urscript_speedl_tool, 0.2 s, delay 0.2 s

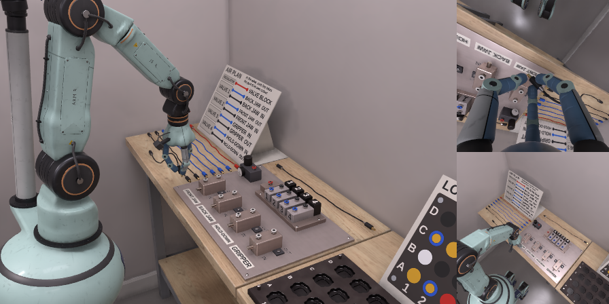R -156 634 1200, -3 100 6, -45 -6 89, 16, tips 0 -20 147, 13 7 149, -13 7 149. Camera 755, -1 44 90, 100 2 0

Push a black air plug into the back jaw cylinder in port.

speedl(in_tool([-0.042, -0.116, -0.019, -0.54, -0.01, 0.00]), a=5)
rq_move(254)
set_thumb([0.000, 0.000, 0.000])
set_index([0.000, 0.000, 0.000])
set_middle([0.000, 0.000, 0.000])
